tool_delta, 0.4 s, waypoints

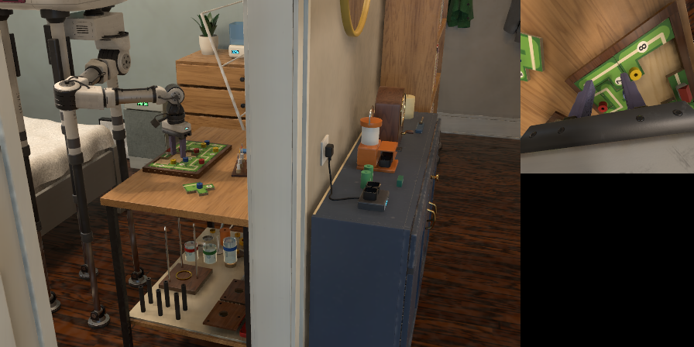R -316 756 2043, 0 100 0, -76 0 65, 42. Base. Camera 820, -1 38 92, 100 1 0

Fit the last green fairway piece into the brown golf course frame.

R554343510501500543500 B500500500
